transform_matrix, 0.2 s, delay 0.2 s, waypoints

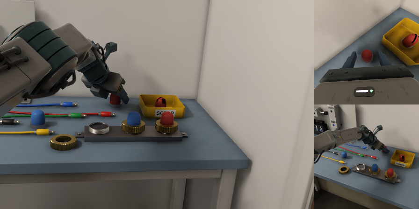R 927 53 28, 72 -12 -68, -17 -99 0, 63. Camera -48 -341 375, 91 24 -33, 28 -95 9
matrix: 0.674 -0.167 0.720 0.927 -0.117 -0.986 -0.119 0.053 0.730 -0.004 -0.684 0.028; gripper: 0.063

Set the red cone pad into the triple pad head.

matrix: 0.672 -0.173 0.720 0.927 -0.120 -0.985 -0.125 0.053 0.730 -0.002 -0.683 0.028; gripper: 0.000
